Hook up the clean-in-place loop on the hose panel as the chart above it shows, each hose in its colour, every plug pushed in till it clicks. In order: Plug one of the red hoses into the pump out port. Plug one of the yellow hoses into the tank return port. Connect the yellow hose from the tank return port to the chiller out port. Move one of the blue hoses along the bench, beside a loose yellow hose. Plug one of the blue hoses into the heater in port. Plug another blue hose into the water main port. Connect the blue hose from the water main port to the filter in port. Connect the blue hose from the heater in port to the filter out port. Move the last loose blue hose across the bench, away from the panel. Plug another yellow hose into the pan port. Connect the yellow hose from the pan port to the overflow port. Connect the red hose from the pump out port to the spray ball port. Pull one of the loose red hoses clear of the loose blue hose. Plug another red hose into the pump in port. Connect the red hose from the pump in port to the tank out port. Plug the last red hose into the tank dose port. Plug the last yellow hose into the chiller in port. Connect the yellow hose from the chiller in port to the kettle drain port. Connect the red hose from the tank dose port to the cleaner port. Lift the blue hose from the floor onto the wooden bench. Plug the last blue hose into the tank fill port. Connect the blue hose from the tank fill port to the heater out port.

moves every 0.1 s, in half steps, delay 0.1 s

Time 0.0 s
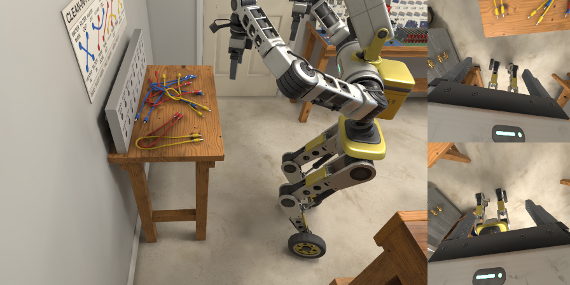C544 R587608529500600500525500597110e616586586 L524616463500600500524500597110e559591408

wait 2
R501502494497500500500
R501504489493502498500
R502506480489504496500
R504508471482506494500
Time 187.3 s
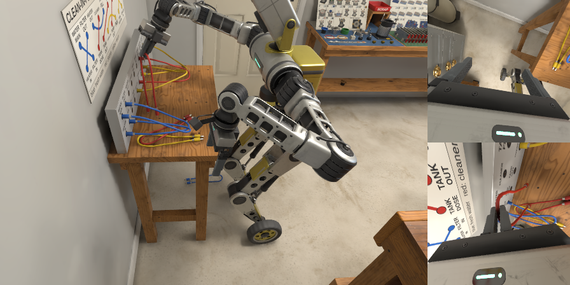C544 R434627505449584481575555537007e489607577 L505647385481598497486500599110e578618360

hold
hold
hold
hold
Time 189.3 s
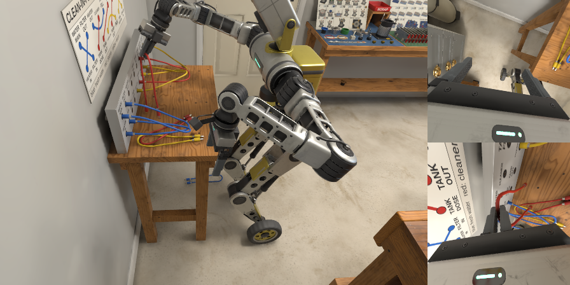C544 R434627505449584481575555537007e489607577 L505647385481598497486500599110e578618360

hold
hold
hold
hold
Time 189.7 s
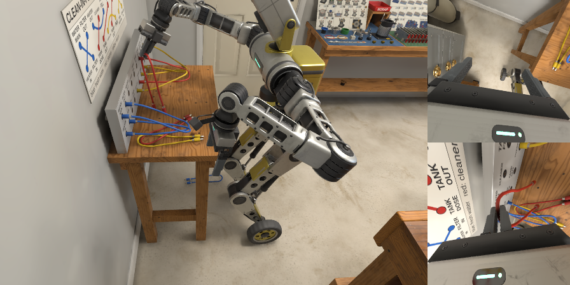C544 R434627505449584481575555537007e489607577 L505647385481598497486500599110e578618360

hold
hold
hold
hold
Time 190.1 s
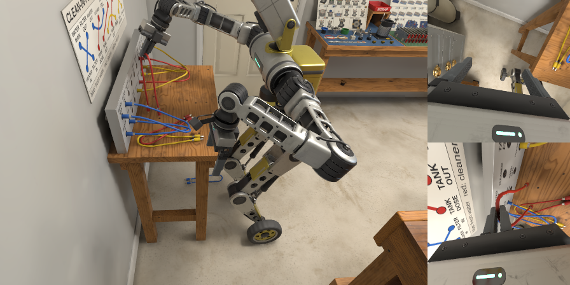C544 R434627505449584481575555537007e489607577 L505647385481598497486500599110e578618360

hold
hold
hold
hold
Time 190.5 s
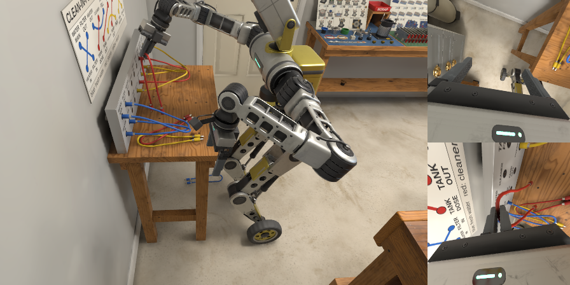C544 R434627505449584481575555537007e489607577 L505647385481598497486500599110e578618360

hold
hold
hold
hold
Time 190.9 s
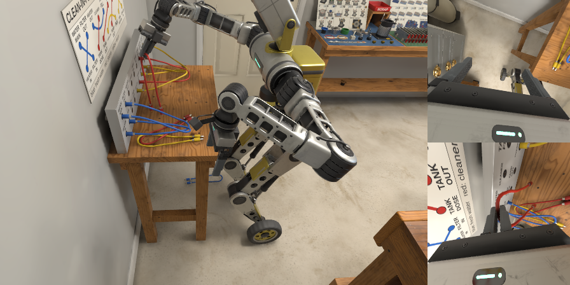C544 R434627505449584481575555537007e489607577 L505647385481598497486500599110e578618360

hold
hold
hold
hold
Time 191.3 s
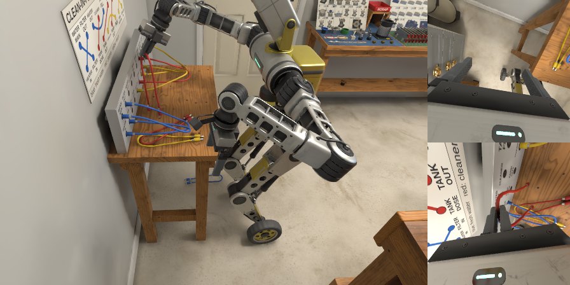C544 R434627505449584481575555537007e489607577 L505647385481598497486500599110e578618360

hold
hold
hold
hold
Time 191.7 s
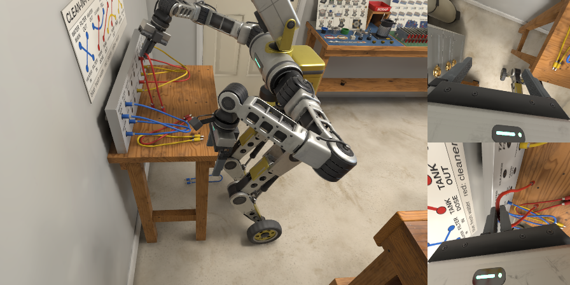C544 R434627505449584481575555537007e489607577 L505647385481598497486500599110e578618360

hold
hold
hold
hold
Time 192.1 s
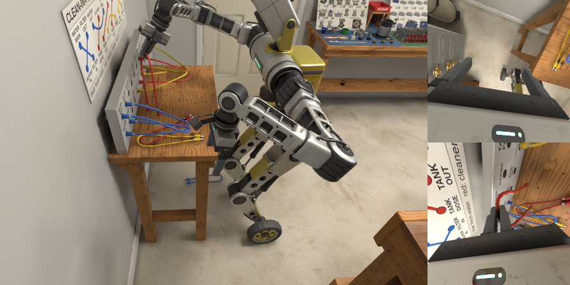C544 R434627505449584481575555537007e489607577 L505647385481598497486500599110e578618360

hold
hold
hold
hold
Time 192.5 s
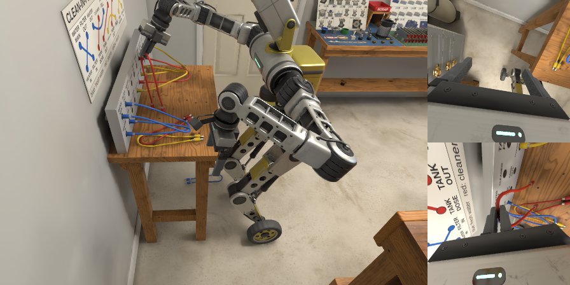C544 R434627505449584481575555537007e489607577 L505647385481598497486500599110e578618360

hold
hold
hold
hold
